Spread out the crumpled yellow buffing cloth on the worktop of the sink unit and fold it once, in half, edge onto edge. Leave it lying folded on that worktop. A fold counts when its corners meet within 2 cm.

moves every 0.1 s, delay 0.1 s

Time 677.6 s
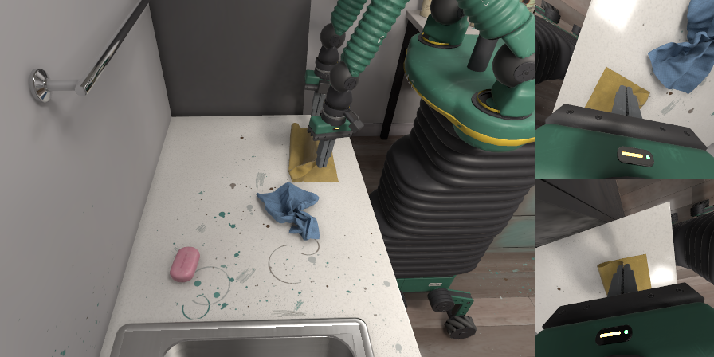C542 R543670517489599501599511497002e588533521 L541669454489599500406489467002e587533459

R524519498 L522519498500496501500
R519516499500501500500 L517515499501497501500
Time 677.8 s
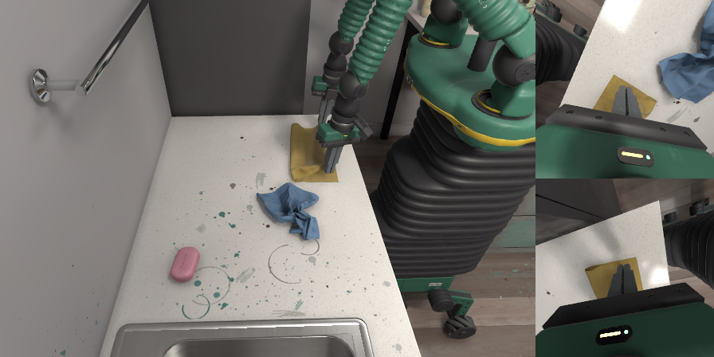C542 R547673516488599500599512497002e587534520 L545673453488599499407489465002e586534458

R513511500 L512510500501498500500
R508506500 L508506500
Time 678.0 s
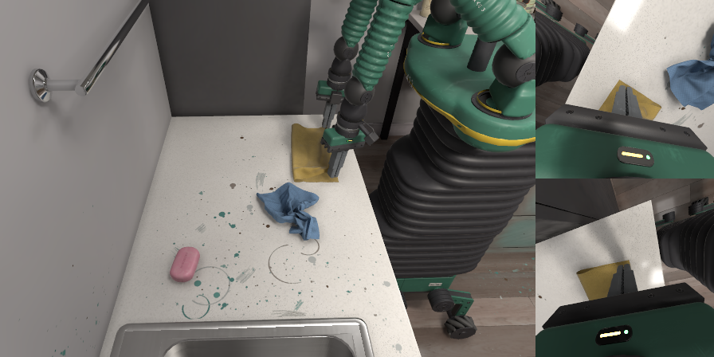C542 R551677516488599500599512496002e586535520 L549677453487599499408488463002e584536456

hold
hold
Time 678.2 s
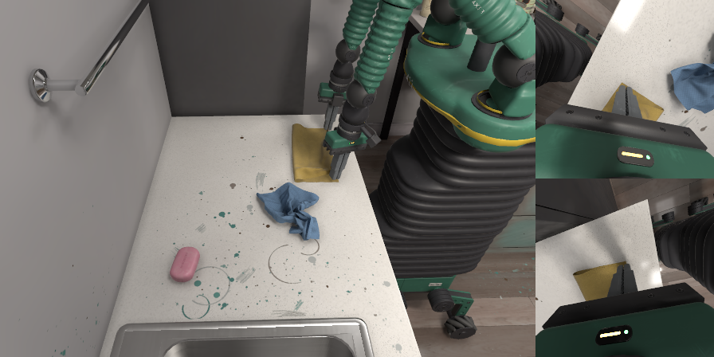C542 R553679516488599500599512496002e585536519 L551679453488599500408489462002e584536455

hold
hold
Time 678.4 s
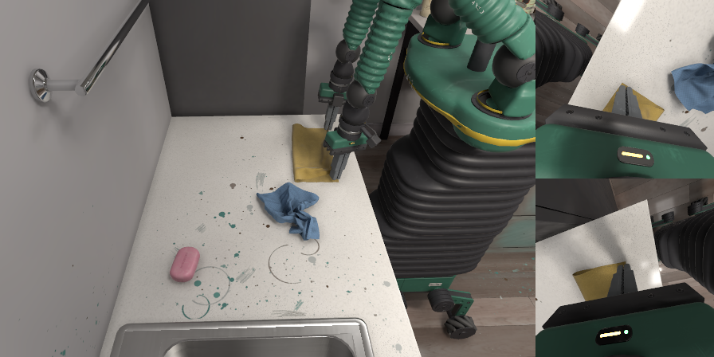C542 R553679516489599500599511496002e585537520 L551679453488599500408489462002e583537455

R500499500500499501500 L502499499500498500500
R500499499500498501510 L503499498500497500510
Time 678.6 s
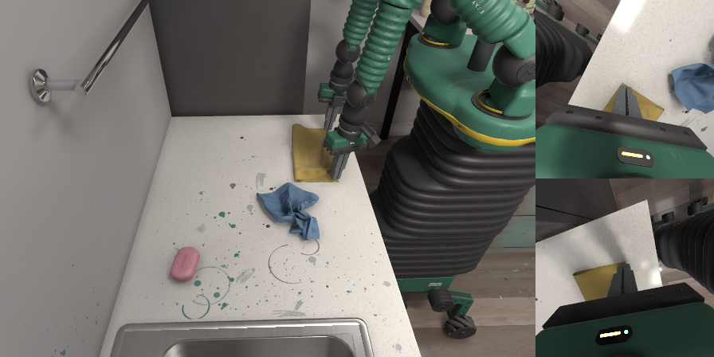C542 R553679516488599500599512496002e585536520 L551679453488599500408489462002e583537455

R500499499500498501506 L504499498500497500506
R499498499500498501504 L504498499500498501504
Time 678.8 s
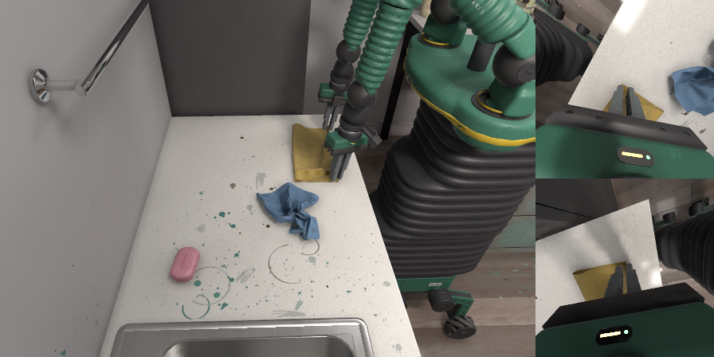C542 R553679516488599500599512498012e585537520 L551679452488599500409489460012e583537454

L504498500
R501497500500499500513 L503497500500499500508
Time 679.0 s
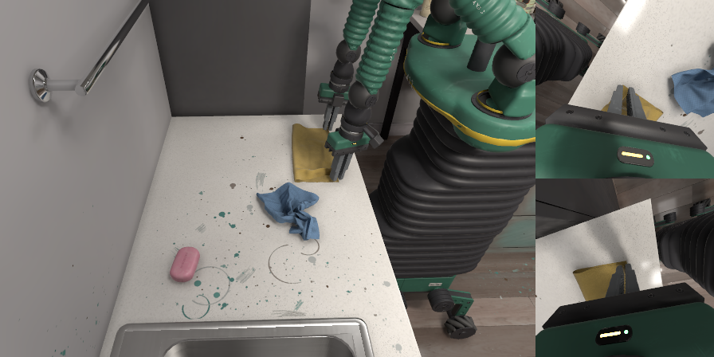C542 R553679516487599500599513499006e585537520 L552679452488599499410489459011e584536454

R503493500 L503493500
R505488501500500500505 L504488501500500500504
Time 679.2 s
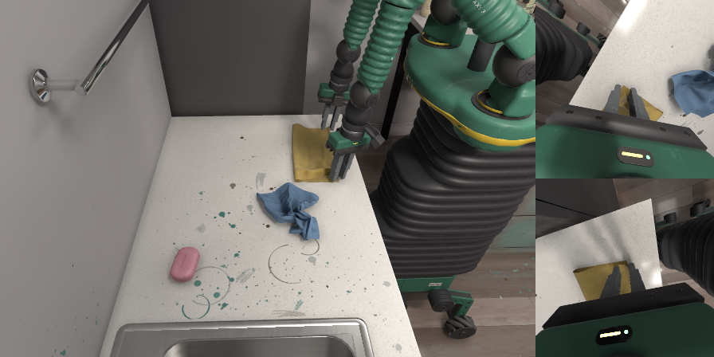C542 R553678515487599500599513500019e585536520 L552678452488599499410489458019e584536454

R506481501 L507480501
R507474501500500499513 L508474501500500499514
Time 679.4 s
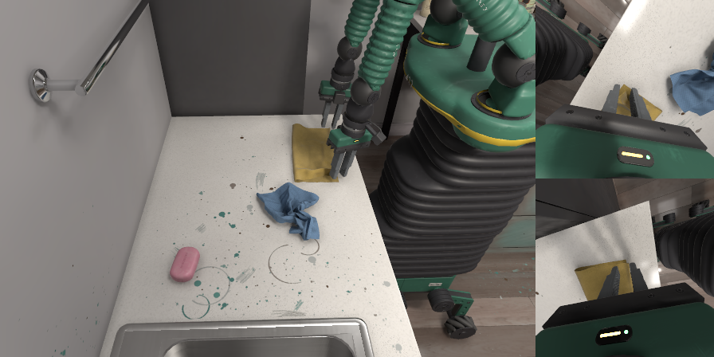C542 R553676516487599500599513499024e587535520 L553676452488599500410489458023e586534454

R504467500500500497500 L504467500500500497500
R499462500500500495517e521480509 L499462500500500495517
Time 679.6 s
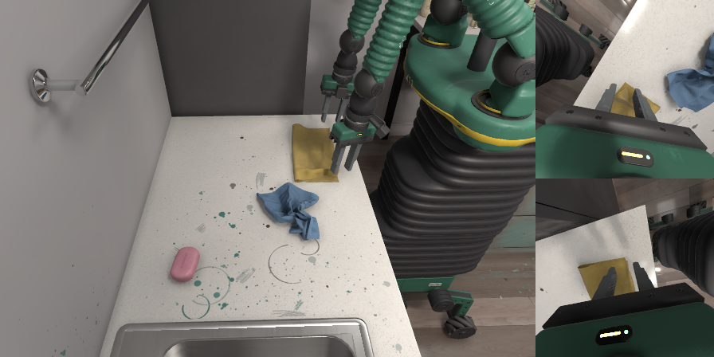C542 R555670516488599500599512500037e591531520 L554670452489599500410489458037e590530455

R494459500500500493500 L493459500500500493500
R492460501501500493509 L491461500500500493509
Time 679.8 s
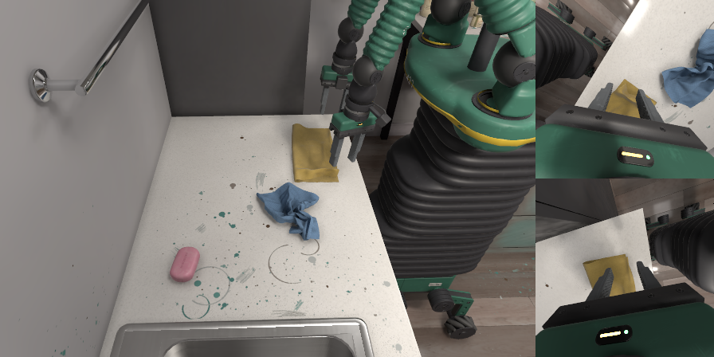C542 R554662515492600499600508500054e596526522 L554662452492600500410493458054e595526458

R493469500501500494500 L493469500500500494500
R495479500500500496500 L496479500499500496500
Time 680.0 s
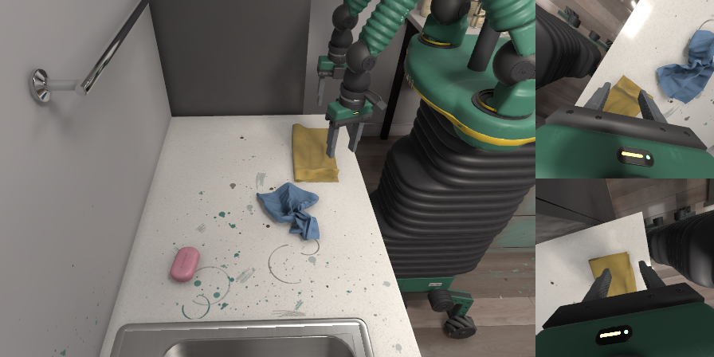C542 R553656516496600500600504500060e600523524 L552656452496600500409496458060e599523460

R498489500 L498489499
L500496500500500499500
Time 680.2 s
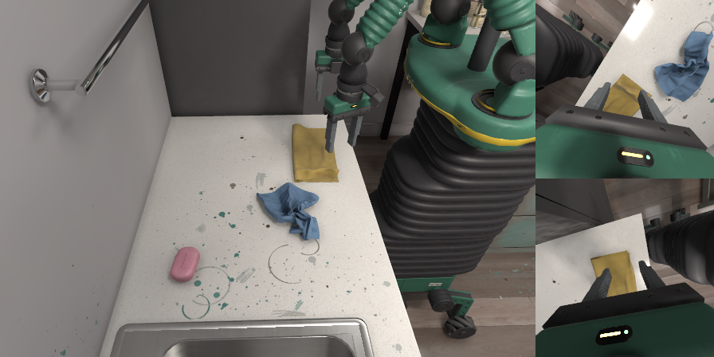C542 R551651516499600500600501500060e601522525 L551651452499600500409499458060e601522460

R501499500 Le498501496
hold
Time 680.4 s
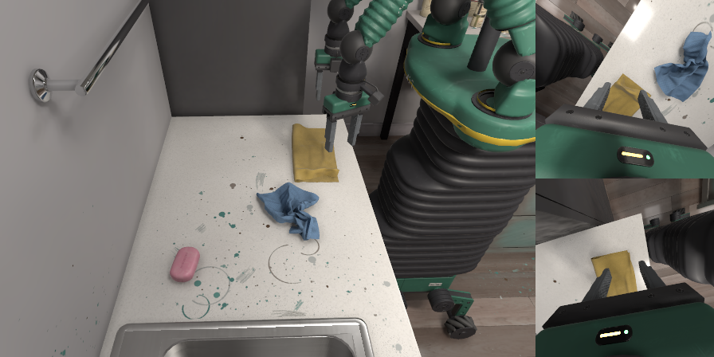C542 R551650516499600499600501500060e601522525 L551650452500600500409500458060e601522460

hold
hold
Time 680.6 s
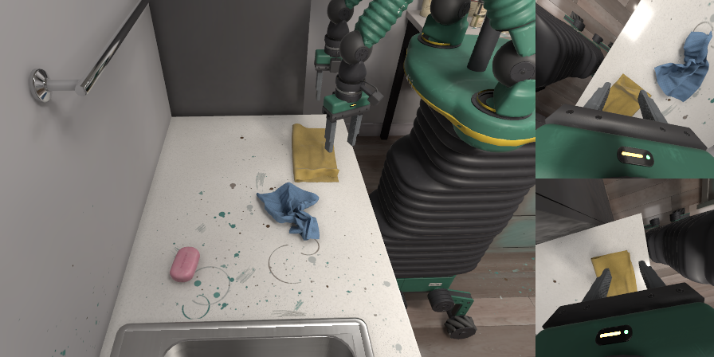C542 R551651515499600500600501500060e601522525 L551651452500600500409500458060e601522459

L501503501500500500492
L501509503500500500473
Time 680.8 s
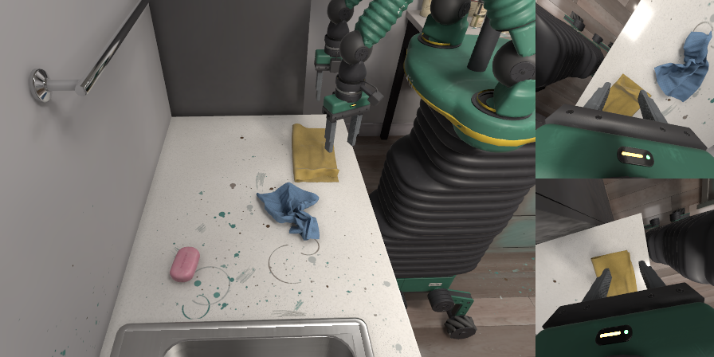C542 R551650515499600500600501500060e601522525 L551651452500600500409500458060e601522459

L500518505
L499526507500500500471
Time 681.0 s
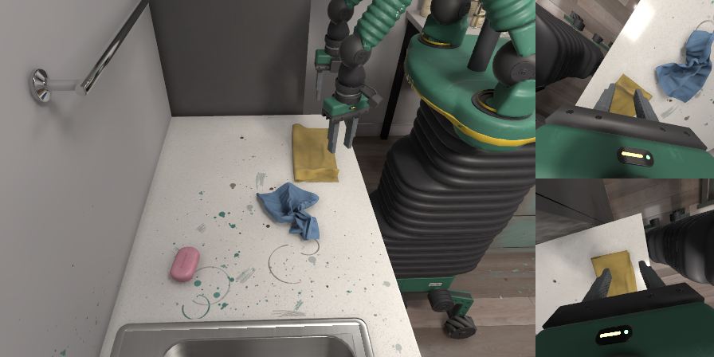C542 R551650515499600500600501500060e601522525 L551653453500600500409500458034e600523460

L499531508
L500533508500500500481
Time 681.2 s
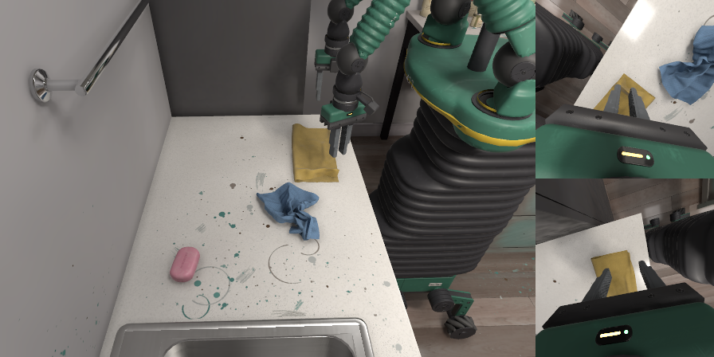C542 R551650515499600500600501500060e601522525 L550658454500600500409500458019e596526461

L500531507
L500528505
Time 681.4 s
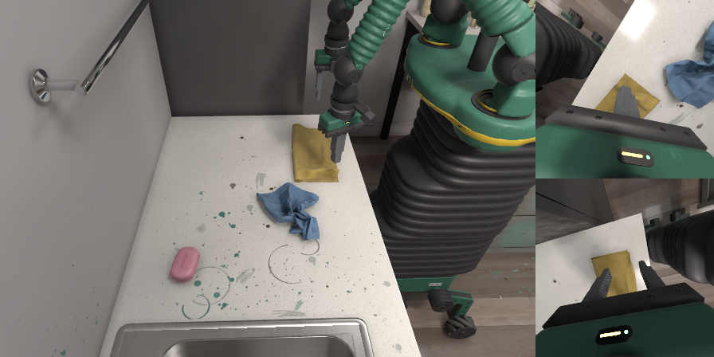C542 R551651515499600500600501500060e601522525 L550667456501600500409501458000e591531462

L501525502
L501523501
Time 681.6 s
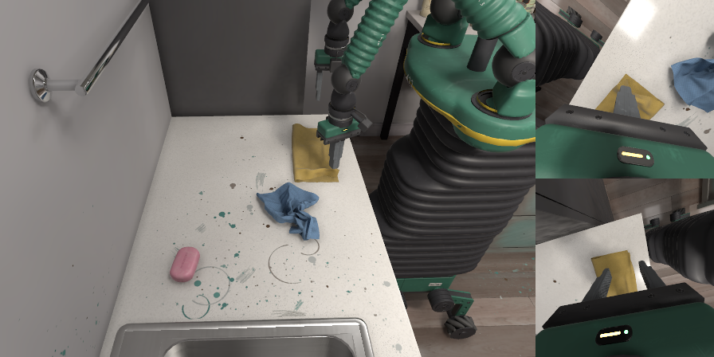C542 R551651515499600500600501500060e601522525 L550673457501600500409501458000e587535463

L501517501
L501511500
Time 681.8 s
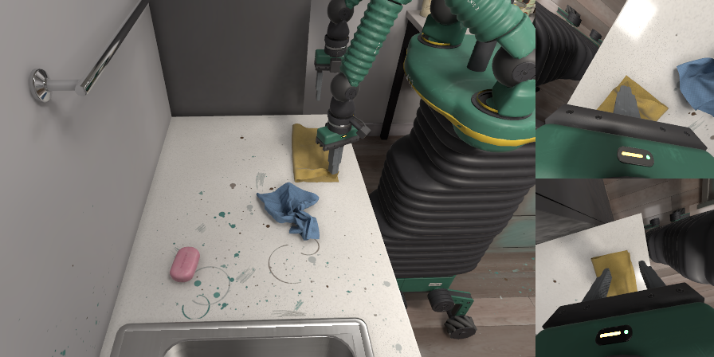C542 R551651515499600500600501500060e601522525 L550678457501600500409500458000e584538463

L501503500
L501495500
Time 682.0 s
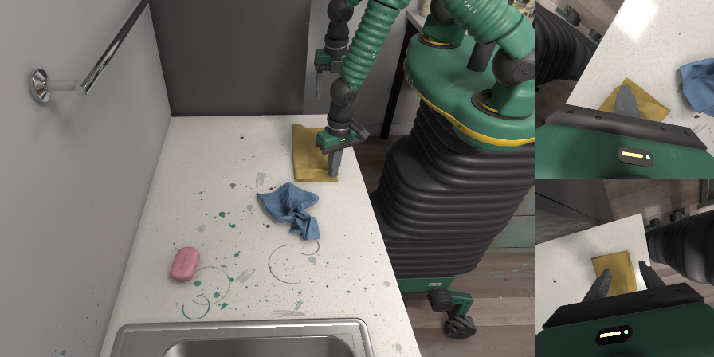C542 R551651515499600500600501500060e601522525 L550680457501600500409500458000e582540463

L501483500
L502474500500500501517
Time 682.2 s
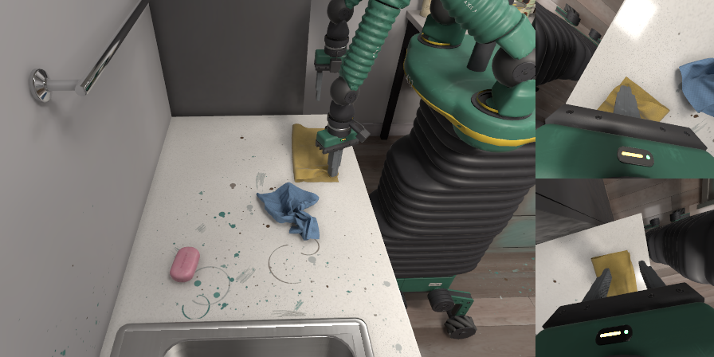C542 R551651515499600500600501500060e601522525 L550679457500600500409500458000e582540462

L501464501
L501457500500500500536
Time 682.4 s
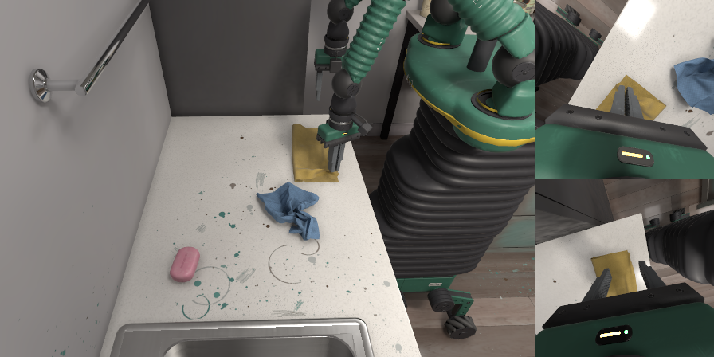C542 R551651515499600500600501500060e601522525 L550673457499600500409499458012e586536463

L501453500
L501454500500500499519
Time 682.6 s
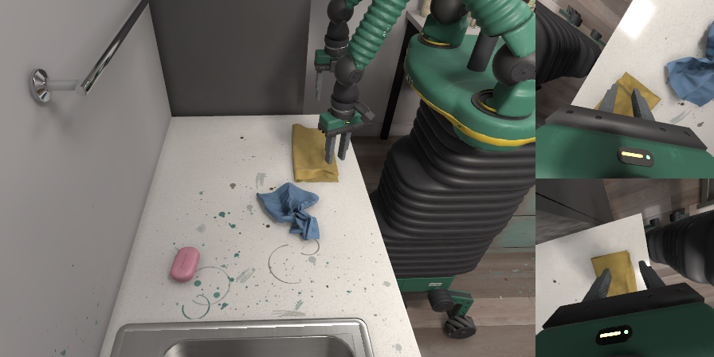C542 R551651515499600500600501500060e601522525 L550663457499600500409499458039e591531463

L501464500
L501476500
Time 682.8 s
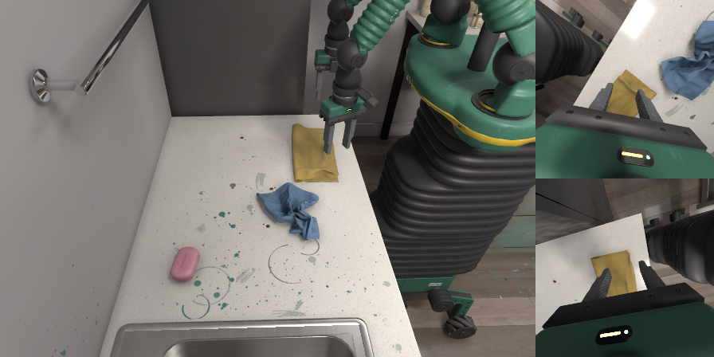C542 R551651515499600500600501500060e601522525 L550654457499600500409500458050e597526463

L501488500
hold
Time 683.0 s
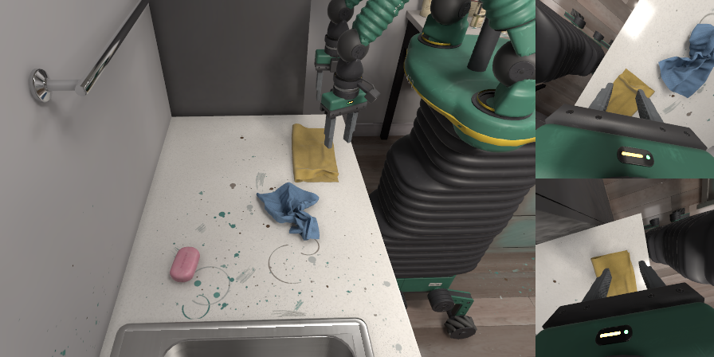C542 R551650515499600500600501500060e601522525 L550651457500600500409500458050e601523462

hold
hold
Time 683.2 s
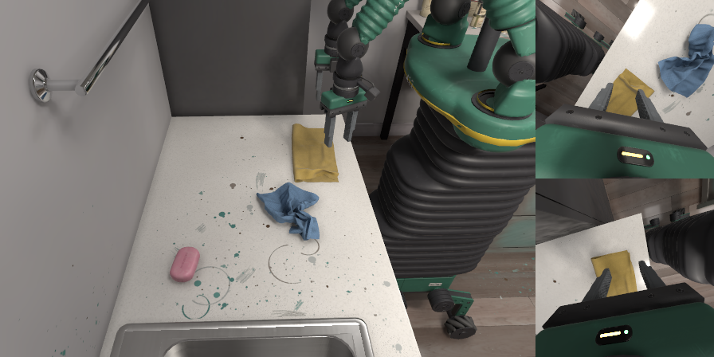C542 R551651515499600500600501500060e601522525 L550650457500600500409500458050e601523462

hold
hold
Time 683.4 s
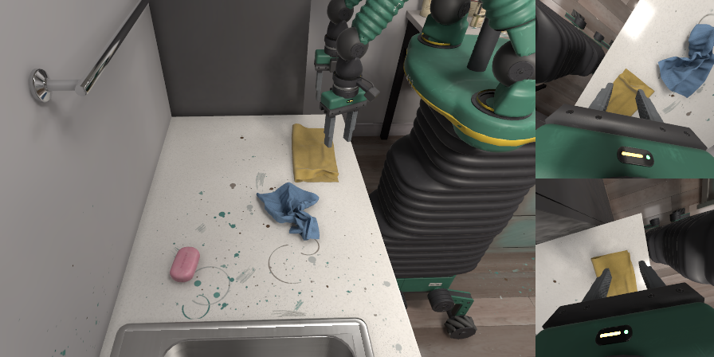C542 R551651515499600500600501500060e601522525 L550650457500600500409500458050e601523462

hold
hold
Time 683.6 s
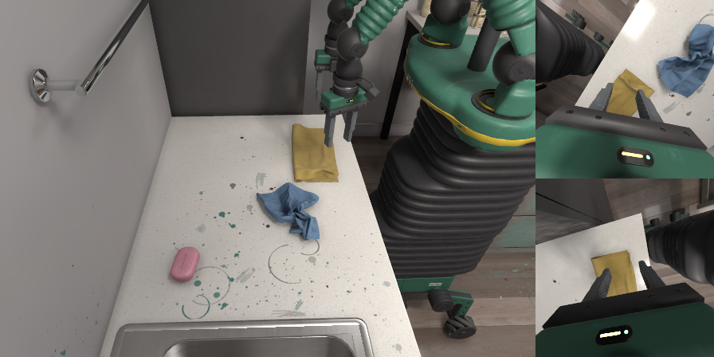C542 R551651515499600500600501500060e601522525 L550650457500600500409500458050e601523462

hold
hold
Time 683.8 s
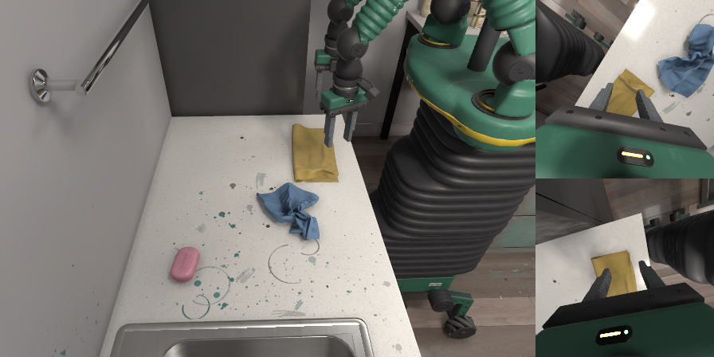C542 R551651515499600500600501500060e601522525 L550650457500600500409500458050e601523462

hold
hold
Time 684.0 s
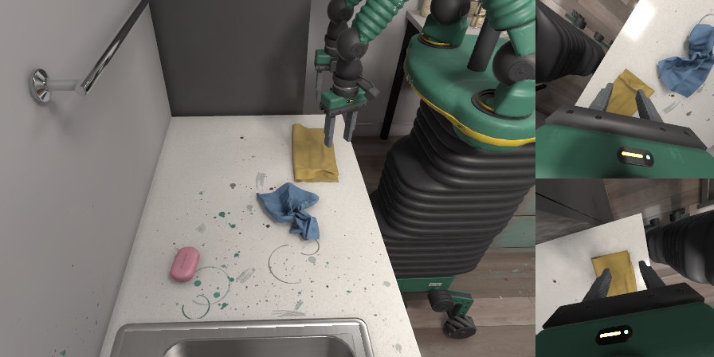C542 R551651515499600500600501500060e601522525 L550650457500600500409500458050e601523462

done
